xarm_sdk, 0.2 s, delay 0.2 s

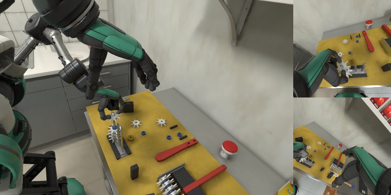R 394 -302 434, 0 0 -100, 100 0 0, 96, tips 15 -12 123, 21 106 124, 4 106 125, -13 107 122, -28 104 102. L 429 -124 182, -3 -33 -94, -94 -30 13, 14, tips 17 -26 107, 18 -66 107, 6 -44 65, -10 -42 58, -21 -41 52. Base. Camera 299 -564 613, 42 69 -59, 87 -49 6
right.set_servo_cartesian([394.2, -302.2, 434.4, -180.0, 0.0, 89.9])
right.set_gripper_position(850)
right.move_thumb(14.9, -12.0, 123.1)
right.move_index(21.1, 105.6, 124.2)
right.move_middle(3.9, 106.2, 125.3)
right.move_ring(-12.6, 106.7, 121.6)
right.move_little(-28.2, 104.4, 102.2)
left.set_servo_cartesian([429.0, -124.0, 181.7, 171.9, -17.6, -70.0])
left.set_gripper_position(127)
left.move_thumb(17.3, -25.9, 106.7)
left.move_index(17.7, -66.4, 107.4)
left.move_middle(6.2, -44.0, 65.1)
left.move_ring(-9.8, -42.0, 57.5)
left.move_little(-21.3, -41.4, 51.9)
base.move(0.0, 0.0, 0.0)

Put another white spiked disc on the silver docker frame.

right.set_servo_cartesian([394.5, -302.3, 434.3, -180.0, 0.0, 89.9])
left.set_servo_cartesian([429.2, -124.4, 143.5, 172.0, -17.6, -67.4])
left.set_gripper_position(0)
left.move_thumb(17.0, -27.8, 105.0)
left.move_index(18.3, -62.2, 105.7)
left.move_middle(6.2, -44.0, 65.2)
left.move_ring(-9.9, -41.9, 57.6)
left.move_little(-20.9, -41.5, 51.9)
base.move(0.1, 0.0, 0.0)
